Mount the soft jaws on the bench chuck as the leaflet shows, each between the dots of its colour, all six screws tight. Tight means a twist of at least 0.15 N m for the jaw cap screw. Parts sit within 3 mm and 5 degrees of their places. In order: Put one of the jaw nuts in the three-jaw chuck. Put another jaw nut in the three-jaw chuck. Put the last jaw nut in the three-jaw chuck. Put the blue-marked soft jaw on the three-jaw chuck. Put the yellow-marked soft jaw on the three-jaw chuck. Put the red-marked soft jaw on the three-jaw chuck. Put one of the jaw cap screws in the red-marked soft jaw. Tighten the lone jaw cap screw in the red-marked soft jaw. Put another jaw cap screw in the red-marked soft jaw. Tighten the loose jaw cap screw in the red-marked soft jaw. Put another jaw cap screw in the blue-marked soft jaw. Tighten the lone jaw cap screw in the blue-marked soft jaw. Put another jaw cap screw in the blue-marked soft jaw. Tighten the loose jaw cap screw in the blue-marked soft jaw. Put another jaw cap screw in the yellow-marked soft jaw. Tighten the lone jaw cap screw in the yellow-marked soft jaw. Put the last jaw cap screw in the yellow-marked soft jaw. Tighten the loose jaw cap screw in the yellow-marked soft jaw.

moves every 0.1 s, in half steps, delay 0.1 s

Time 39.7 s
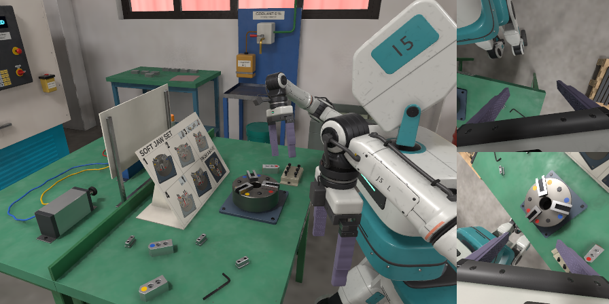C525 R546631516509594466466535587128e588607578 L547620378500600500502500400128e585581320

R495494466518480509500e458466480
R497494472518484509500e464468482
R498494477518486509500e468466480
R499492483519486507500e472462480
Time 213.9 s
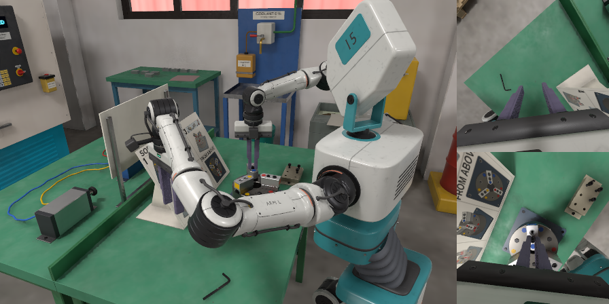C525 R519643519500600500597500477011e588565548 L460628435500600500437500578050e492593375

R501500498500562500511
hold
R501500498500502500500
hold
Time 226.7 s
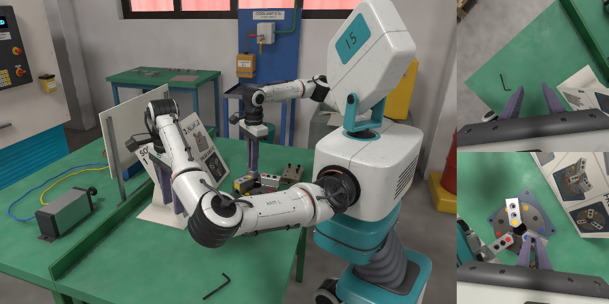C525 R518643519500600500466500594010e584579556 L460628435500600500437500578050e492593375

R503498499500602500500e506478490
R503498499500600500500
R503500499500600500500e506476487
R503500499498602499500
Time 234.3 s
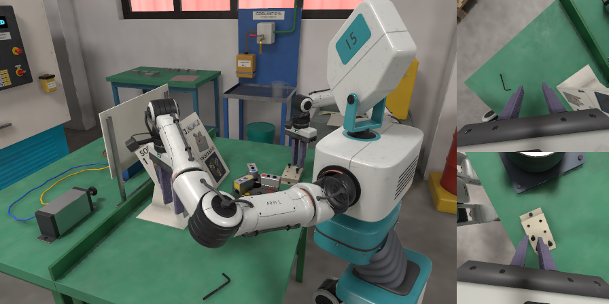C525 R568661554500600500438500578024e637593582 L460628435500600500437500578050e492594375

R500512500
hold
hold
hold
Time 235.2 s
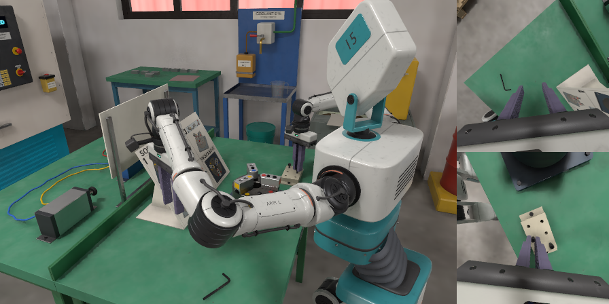C525 R568664554500600500437500578011e637595583 L460628435500600500437500578050e492593375

R492434495500478500500
R480416487500454500500
R462412478500428500500e454460487
R447418471501410498500e434460484
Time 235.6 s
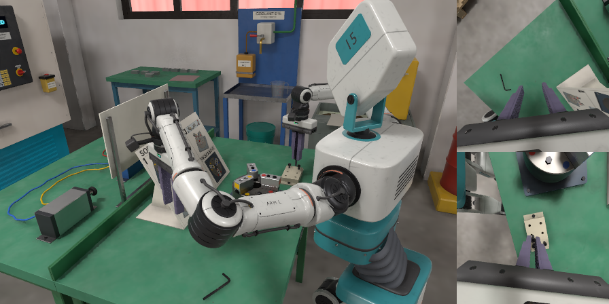C525 R563647551500600500415500553011e632588581 L460628435500600500437500578050e492594375

R440430467501402498500e425470483
R439440466500400500500e425478480
R437450465499400502500e427484477
R434458463499398502500e425488473
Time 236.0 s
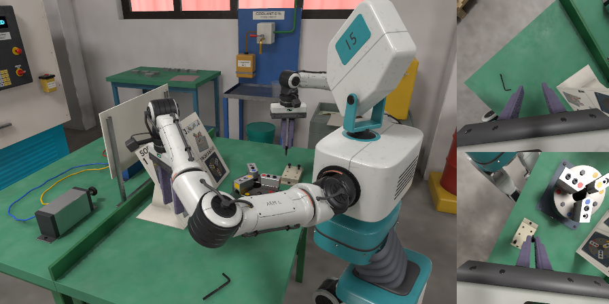C525 R552634545501600500400501490011e619583578 L460628435500600500437500578050e492594375

R430464460499398502500e423488468
R427472458501400503500e429478459
R422482455501400503500e426482453
R416490453501400503500e418498450
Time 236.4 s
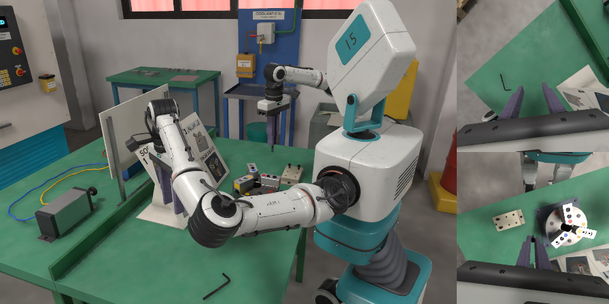C525 R536627536501600500435500424011e603579570 L460628435500600500437500578050e492594375

R417504455499410502500e421510450
R425516457499426502500
R449522472501452503500
R473524487501476503500
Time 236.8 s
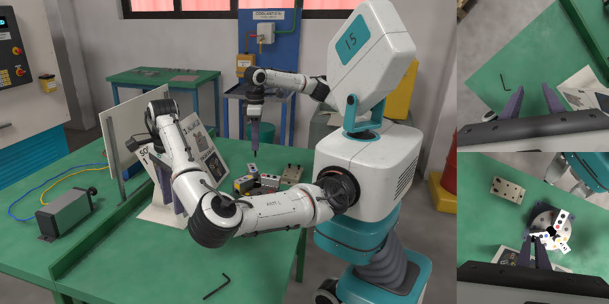C525 R520628526501600500491500400011e586581558 L460628435500600500437500578050e492594375

R490516496
hold
hold
hold
R499504502
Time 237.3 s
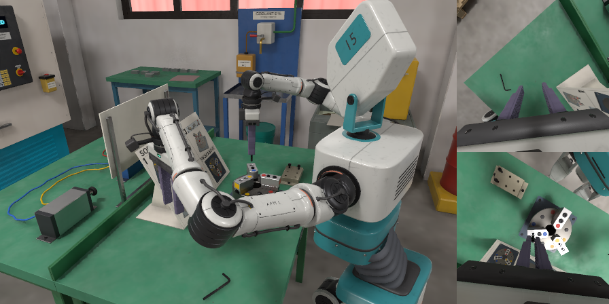C525 R518631525500600500497500400011e583583557 L460628435500600500437500578050e492594375

R499508502
R500510500
R500510500
R500510500
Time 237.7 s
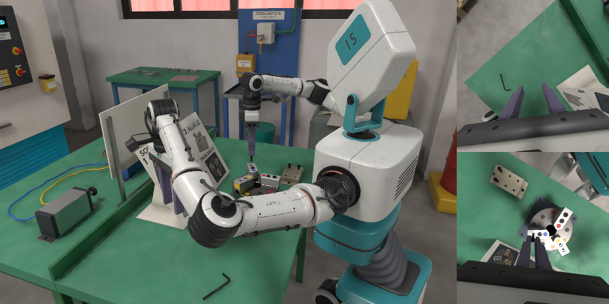C525 R518632525500600500497500400011e583583557 L460628435500600500437500578050e492594375

R500512500
R500512500
R500510500
R500510500
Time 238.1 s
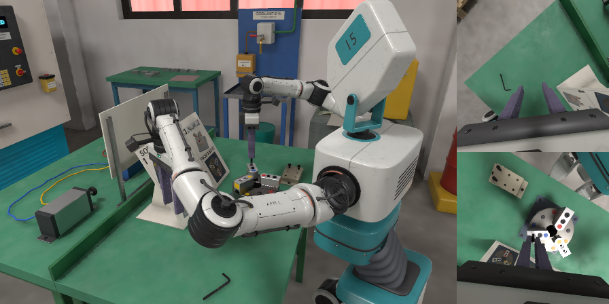C525 R518635525500600500497500400011e583585558 L460628435500600500437500578050e492594375

R500512500
R500512500
R500510500
R500510500
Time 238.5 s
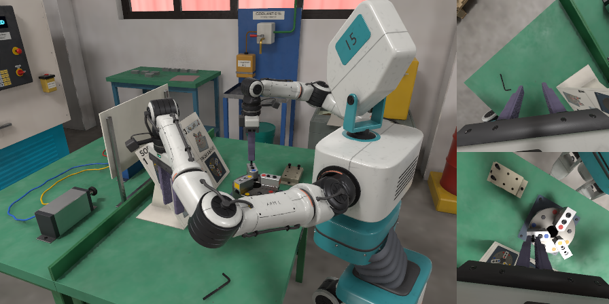C525 R518637525500600500497500400011e583586559 L460628435500600500437500578050e492594375

R500510500
R500512500
R500512500
R500510500
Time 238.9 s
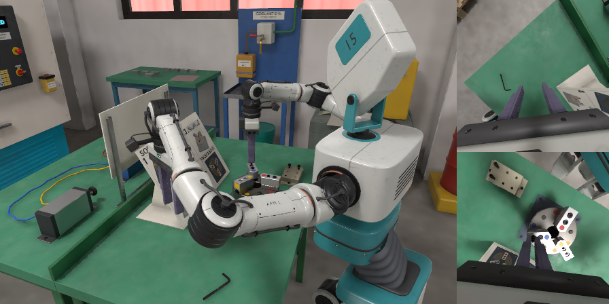C525 R518639525500600500497500400011e583587559 L460628435500600500437500578050e492594375

R500510500e502498501
R500510500
R500510500
R500508500
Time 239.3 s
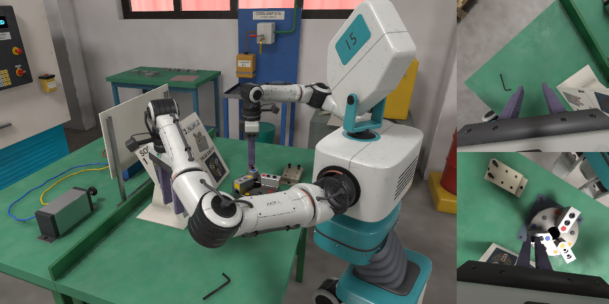C525 R518642525500600500497500400011e583588560 L460628435500600500437500578050e492594375

R500504500
hold
hold
R500502500500544500500
R500502500500588500500e504486498
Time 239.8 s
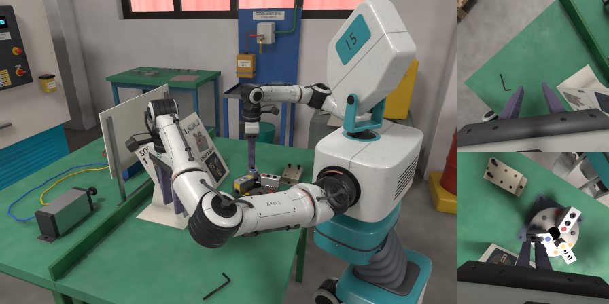C525 R518643525500600500493500400011e583588560 L460628435500600500437500578050e492594375

R500502500500606500500
R500502500500606500500
R502502501500606500500e504484498
R502500501500606500500
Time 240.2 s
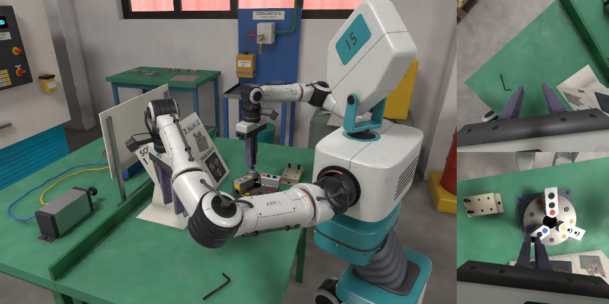C525 R518643525500600500425500434011e584585559 L460628435500600500437500578050e492593375

R500500500500606500500
R500500500500606500500e504482493
R500500500500606500500
R500500500500606500500e505478492
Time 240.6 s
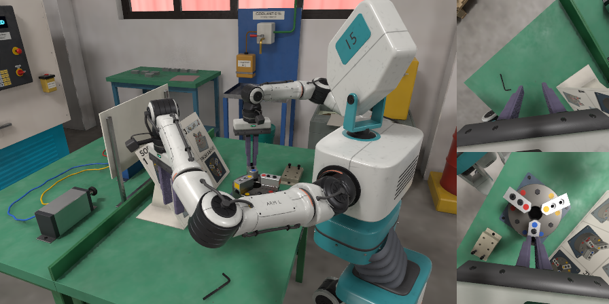C525 R518643525500600500400500509011e585581558 L460628435500600500437500578050e492594375

R500500500500606500500
R500500500500606500500
R500500500500606500500e504478490
R500500500500608500500
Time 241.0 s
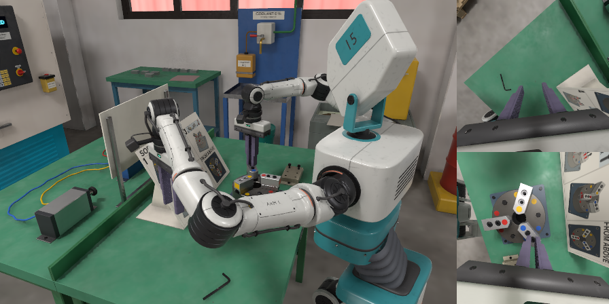C525 R518643525500600500429500571011e586578557 L460628435500600500437500578050e492594375

R500500500500608500500e504476486
R500500500500606500500
R500500500500606500500e504476486
R500498500500606500500
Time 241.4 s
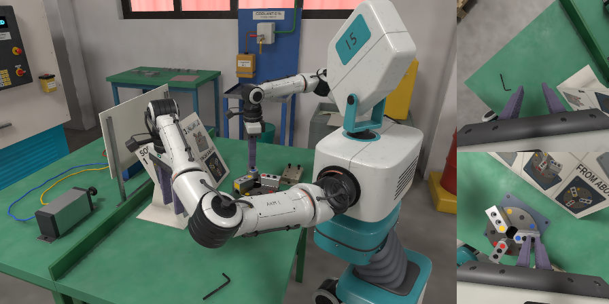C525 R518643525500600500502500600011e587573555 L460628435500600500437500578050e492594375

R500498500500608500500e504476483
R500498500500608500500
R499498502500606500500e504474479
R499498502500606500500
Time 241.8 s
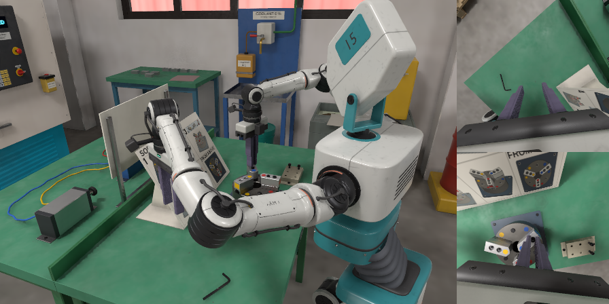C525 R518643525500600499580500560011e588567550 L460628435500600500437500578050e492594375

R499498502503606499500
R499498502503606499500
R499498502500606500500
R499498502500600500514
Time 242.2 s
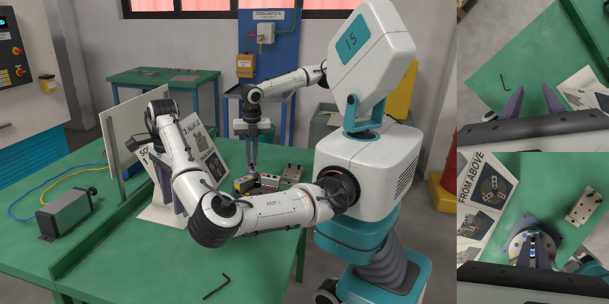C525 R518643525500600500600500494011e588564547 L460628435500600500437500578050e492594375

R501498503502562501511
R500498500502522501500
R500498500
hold
